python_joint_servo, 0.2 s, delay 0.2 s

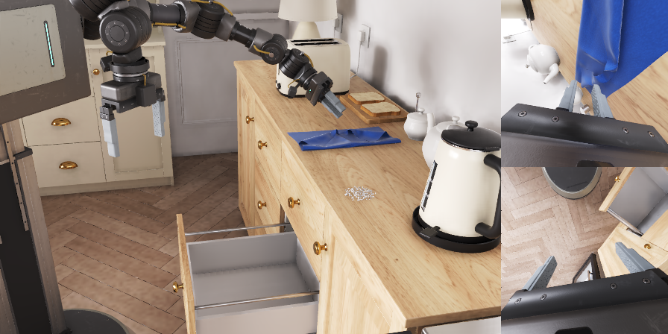R joints 135 -10 -131 103 -33 34 -156, 457 12 1083, 0 0 -100, 0 100 0, 110. L joints 39 82 -65 59 -10 26 142, 535 768 936, 82 -6 -57, -47 51 -72, 29. Torso joints 766. Camera 1155 -629 1462, -51 75 -43, 83 56 0
right.servo_j([2.364, -0.167, -2.291, 1.801, -0.573, 0.592, -2.731])
right.gripper.move(0.110)
left.servo_j([0.677, 1.428, -1.134, 1.036, -0.171, 0.448, 2.481])
left.gripper.move(0.029)
torso.move(0.766)

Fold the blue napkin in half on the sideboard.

right.servo_j([2.363, -0.167, -2.291, 1.800, -0.573, 0.593, -2.732])
left.servo_j([0.894, 1.392, -1.143, 1.130, -0.501, 0.099, 2.233])
